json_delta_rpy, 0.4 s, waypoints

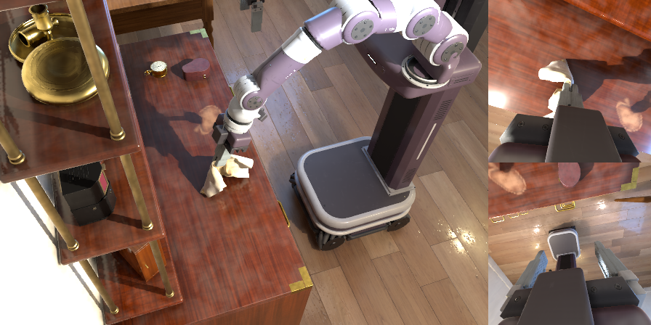R 447 -145 1065, 0 0 -100, 0 -100 0, 94. L 652 233 939, 37 6 -93, 19 -98 1, 4. Camera 821 935 1926, -19 -56 -81, -95 31 1

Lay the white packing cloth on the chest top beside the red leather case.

{"right": {"position": {"x": 0.7, "y": -0.4, "z": -0.6}}, "left": {"position": {"x": 9.6, "y": -148.0, "z": 25.1}, "rotation": {"roll": -0.1, "pitch": -0.1, "yaw": -19.2}, "grip": 0.01}}
